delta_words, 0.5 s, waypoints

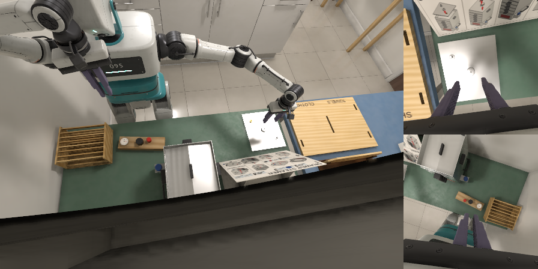R -279 556 378, 6 100 -7, -95 3 -32, 12. L 459 935 494, 0 100 0, -99 0 -17, 58. Base. Camera 1056, 7 92 39, 100 -8 0

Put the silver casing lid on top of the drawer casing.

R right 0 tipnear 1 ccw 1 L down 40 near 5 tipleft 1 close 9
